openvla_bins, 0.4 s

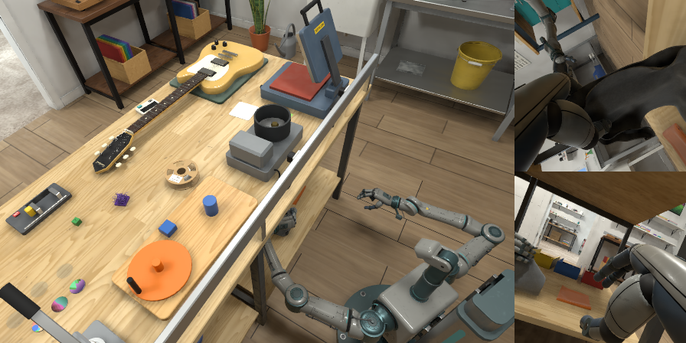R 529 152 1668, -68 36 64, -57 -81 -15, 50, tips 15 15 122, 24 80 123, 6 80 123, -9 31 78, -18 32 70. L 170 216 1710, 24 -54 80, -97 -15 19, 0, tips 18 -49 120, 22 -62 122, 3 -47 123, -13 -50 120, -28 -65 107. Camera 1782, -4 -66 -75

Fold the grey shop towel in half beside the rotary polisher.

128 128 128 128 128 128 136 128 128 128 128 128 128 128 128 128 128 128 128 128 128 128 114 93 96 134 80 138 0 128 128 128 128 128 128 128 128 128 128 128 128 128 128 128
